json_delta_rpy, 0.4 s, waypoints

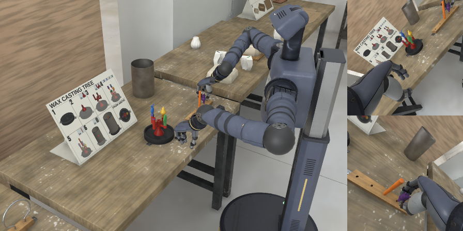R 433 -242 869, 0 0 -100, 95 -32 0, 12, tips 15 32 124, 24 60 125, 6 58 125, -10 41 57, -21 41 52. L 405 301 963, 1 0 -100, -82 57 -1, 30, tips 15 -24 124, 24 -69 126, 6 -70 125, -10 -41 66, -21 -39 60. Base. Camera 160 1525 1887, 20 -82 -54, -97 -24 0

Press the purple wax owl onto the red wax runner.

{"right": {"position": {"x": 23.7, "y": -8.3, "z": 38.3}, "grip": 0.01, "thumb": {"thumb_x": 2.0, "thumb_y": 19.8, "thumb_z": -7.3}, "index": {"index_x": -2.1, "index_y": -10.4, "index_z": -3.8}, "middle": {"middle_x": -0.4, "middle_y": -9.4, "middle_z": -4.5}, "ring": {"ring_x": -0.4, "ring_y": 1.3, "ring_z": -1.1}, "little": {"little_x": 0.1, "little_y": 0.8, "little_z": -0.8}}, "left": {"grip": 0.32, "thumb": {"thumb_x": 0.1, "thumb_y": 0.1, "thumb_z": 0.0}, "ring": {"ring_x": 0.0, "ring_y": -0.1, "ring_z": 0.0}, "little": {"little_x": 0.2, "little_y": 0.1, "little_z": 0.0}}}
